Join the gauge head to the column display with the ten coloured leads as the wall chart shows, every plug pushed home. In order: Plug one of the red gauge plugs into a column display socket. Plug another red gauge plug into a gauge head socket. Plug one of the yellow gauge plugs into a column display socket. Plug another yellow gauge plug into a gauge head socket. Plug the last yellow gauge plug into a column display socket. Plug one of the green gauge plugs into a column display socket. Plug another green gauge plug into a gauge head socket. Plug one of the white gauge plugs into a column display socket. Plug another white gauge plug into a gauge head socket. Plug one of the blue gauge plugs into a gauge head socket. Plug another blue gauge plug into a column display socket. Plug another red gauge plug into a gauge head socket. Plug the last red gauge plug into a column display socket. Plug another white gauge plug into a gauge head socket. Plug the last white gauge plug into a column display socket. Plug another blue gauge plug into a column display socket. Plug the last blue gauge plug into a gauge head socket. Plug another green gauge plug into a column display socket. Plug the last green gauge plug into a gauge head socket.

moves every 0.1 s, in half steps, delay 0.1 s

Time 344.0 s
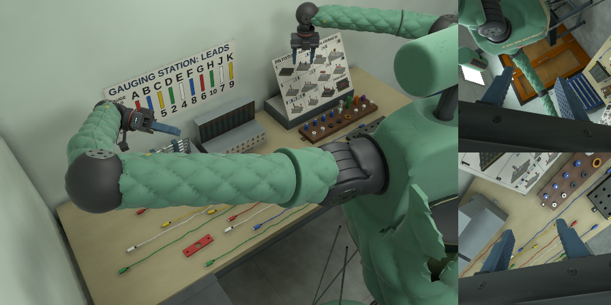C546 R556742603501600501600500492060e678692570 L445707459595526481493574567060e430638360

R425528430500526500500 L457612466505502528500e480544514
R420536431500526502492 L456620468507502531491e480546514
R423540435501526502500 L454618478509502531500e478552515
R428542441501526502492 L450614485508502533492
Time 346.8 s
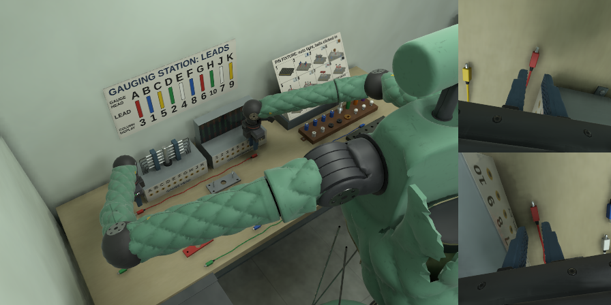C546 R506820561501600501552500415021e630736556 L386821488500600500445500583022e421715375

L501494496
hold
hold
hold
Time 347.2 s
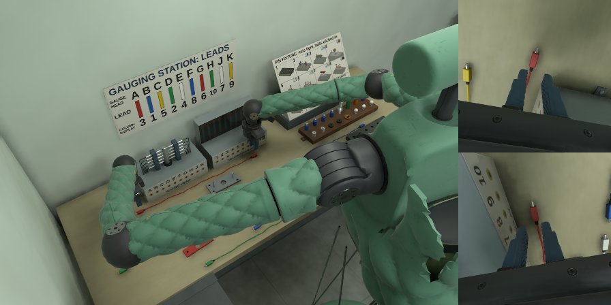C546 R506820561501600501552500415021e631736556 L386821488500600500445500583022e421715375

R506514500 L499512496500502500500
R508532500500502500500 L498528491
R508548500 L499542489500502500500
R504550501500502500500 L500546494
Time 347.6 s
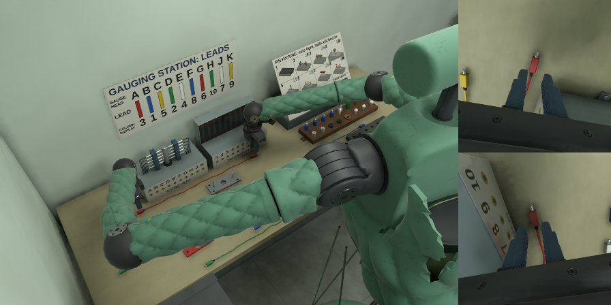C546 R507826561501600501552500414021e630739554 L385827486500600500446500584022e421719376

R504546499 L501542496
R502532499 L501530496
R500516498 L503516497501502502500
R503508497 L503506497
